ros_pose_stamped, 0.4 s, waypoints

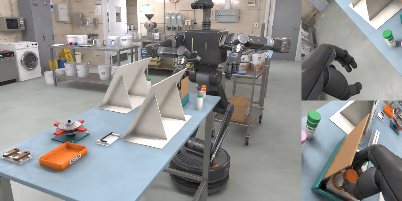R 477 111 963, 0 0 -100, 95 31 0, 22, tips 16 28 124, 24 64 125, 7 66 125, -10 43 56, -22 42 51. L 387 387 1051, 0 0 -100, -99 -16 0, 31, tips 15 -24 124, 24 -70 125, 6 -69 125, -10 -40 66, -21 -39 60. Base. Camera 1825 1023 1380, -72 -62 -30, -65 76 -1
right_pose: {position: {x: 0.4769, y: 0.1112, z: 0.9628}, orientation: {x: -0.588, y: -0.809, z: 0.000, w: 0.002}}
right_gripper: {position: 0.0222}
right_thumb: {thumb_x: 0.0158, thumb_y: 0.0278, thumb_z: 0.1240}
right_index: {index_x: 0.0239, index_y: 0.0640, index_z: 0.1253}
right_middle: {middle_x: 0.0066, middle_y: 0.0662, middle_z: 0.1248}
right_ring: {ring_x: -0.0098, ring_y: 0.0430, ring_z: 0.0556}
right_little: {little_x: -0.0219, little_y: 0.0420, little_z: 0.0510}
left_pose: {position: {x: 0.3869, y: 0.3871, z: 1.0515}, orientation: {x: -0.760, y: 0.649, z: -0.001, w: 0.000}}
left_gripper: {position: 0.0305}
left_thumb: {thumb_x: 0.0155, thumb_y: -0.0237, thumb_z: 0.1241}
left_index: {index_x: 0.0239, index_y: -0.0695, index_z: 0.1252}
left_middle: {middle_x: 0.0064, middle_y: -0.0689, middle_z: 0.1253}
left_ring: {ring_x: -0.0100, ring_y: -0.0399, ring_z: 0.0658}
left_little: {little_x: -0.0210, little_y: -0.0388, little_z: 0.0599}
base: {forward: 0.0000, left: 0.0000, turn_left: 0.000}

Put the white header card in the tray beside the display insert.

right_pose: {position: {x: 0.4768, y: 0.1118, z: 0.9552}, orientation: {x: -0.588, y: -0.809, z: 0.000, w: 0.002}}
right_gripper: {position: 0.0073}
right_thumb: {thumb_x: 0.0172, thumb_y: 0.0489, thumb_z: 0.1169}
right_index: {index_x: 0.0217, index_y: 0.0542, index_z: 0.1224}
right_middle: {middle_x: 0.0055, middle_y: 0.0533, middle_z: 0.1192}
right_ring: {ring_x: -0.0099, ring_y: 0.0424, ring_z: 0.0561}
right_little: {little_x: -0.0215, little_y: 0.0420, little_z: 0.0510}
left_pose: {position: {x: 0.3869, y: 0.3870, z: 1.0515}, orientation: {x: -0.760, y: 0.649, z: -0.001, w: 0.000}}
left_gripper: {position: 0.0302}
left_thumb: {thumb_x: 0.0156, thumb_y: -0.0229, thumb_z: 0.1238}
left_index: {index_x: 0.0233, index_y: -0.0697, index_z: 0.1247}
left_middle: {middle_x: 0.0063, middle_y: -0.0690, middle_z: 0.1252}
left_ring: {ring_x: -0.0100, ring_y: -0.0407, ring_z: 0.0649}
left_little: {little_x: -0.0208, little_y: -0.0387, little_z: 0.0599}
base: {forward: 0.0000, left: -0.0002, turn_left: 0.000}
